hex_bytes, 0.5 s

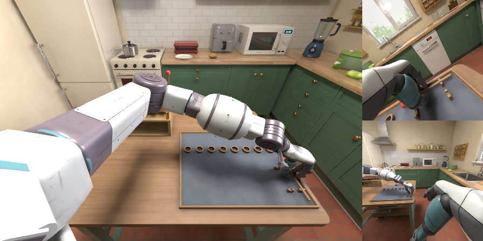R 585 220 -249, -47 83 30, 33 -15 93, 119, tips 21 -13 152, 30 130 154, 6 130 155. L 459 541 342, 19 98 0, -98 19 0, 17, tips 21 -39 154, 34 -76 155, 9 -77 155. Base. Head 40 38. Camera 1372, 0 61 79, 100 0 0

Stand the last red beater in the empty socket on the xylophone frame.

800800800800800800000800800800800800800800800800800800800800800800FFF8027757F37F68457F88018567F7800800800800800
